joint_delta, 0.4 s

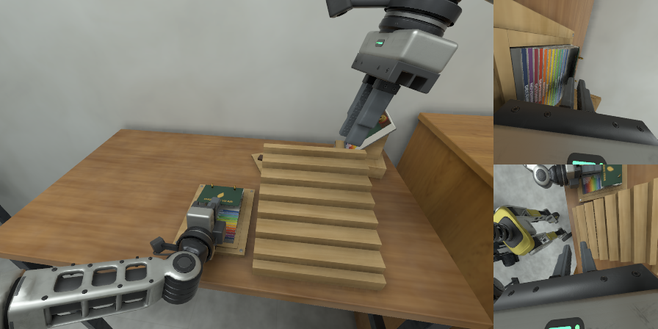R joints 132 73 -100 115 -54 100 -16, 330 -267 322, 0 29 -96, 90 -42 -12, 18. L joints 66 13 -107 95 157 59 -165, 509 -95 64, 85 -47 -23, 20 -11 97, 7. Torso joints 487. Base. Head -21 37. Camera 122 -31 475, 75 -28 -60, -35 -94 0

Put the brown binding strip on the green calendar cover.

R500500500501499499500500 L591619464647544548516501 T501 B500500500 E501500
